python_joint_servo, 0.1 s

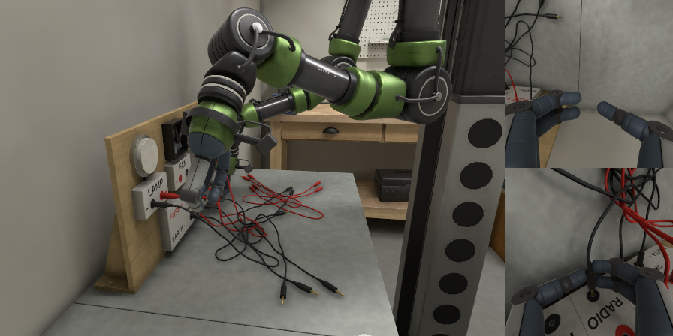R joints -23 10 65 -10 -73 -59, 498 1 836, 13 52 -84, 1 85 53, 6, tips 0 -10 128, 12 11 131, -12 14 130. L joints 34 -11 122 -27 -79 -121, 381 459 1044, 22 0 -97, 0 100 0, 20, tips 0 19 129, 12 -18 130, -12 -18 130. Torso joints 809. Base. Camera 225 874 1252, 18 -93 -33, -98 -18 -2
right.servo_j([-0.402, 0.167, 1.138, -0.180, -1.274, -1.034])
right.gripper.move(0.006)
right.move_thumb(0.000, -0.010, 0.128)
right.move_index(0.012, 0.011, 0.131)
right.move_middle(-0.012, 0.014, 0.130)
left.servo_j([0.589, -0.188, 2.124, -0.465, -1.372, -2.115])
left.gripper.move(0.020)
left.move_thumb(0.000, 0.019, 0.129)
left.move_index(0.012, -0.018, 0.130)
left.move_middle(-0.012, -0.018, 0.130)
torso.move(0.809)
base.move(0.000, 0.000, 0.000)

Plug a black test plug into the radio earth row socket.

right.servo_j([-0.399, 0.183, 1.115, -0.180, -1.265, -1.035])
right.gripper.move(0.000)
right.move_thumb(0.000, -0.004, 0.125)
right.move_index(0.012, 0.005, 0.128)
right.move_middle(-0.012, 0.009, 0.128)
left.move_index(0.012, -0.019, 0.130)
left.move_middle(-0.012, -0.019, 0.130)
